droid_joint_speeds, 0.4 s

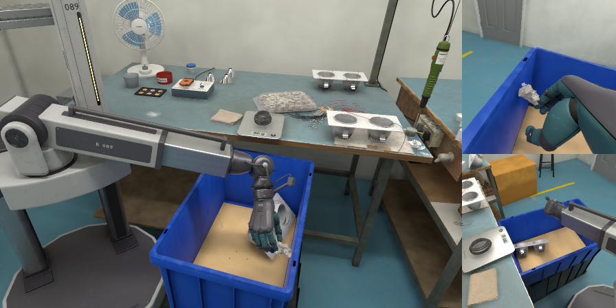R joints -58 77 173 -45 -76 134, 531 502 643, 36 24 -90, 56 -83 0, 31, tips 15 24 122, 20 71 123, 4 69 123, -12 70 119, -27 72 108. Torso joints 470. Camera 1016 22 1387, -71 46 -54, 54 84 1

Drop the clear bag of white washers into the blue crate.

[0.09, 0.02, 0.021, 0.00, 0.05, -0.08, 0.80, 0.000, 0.010, 0.000, 0.002, -0.011, 0.000, 0.000, -0.005, 0.000, 0.000, -0.005, 0.000, 0.000, -0.009, 0.000, 0.000]
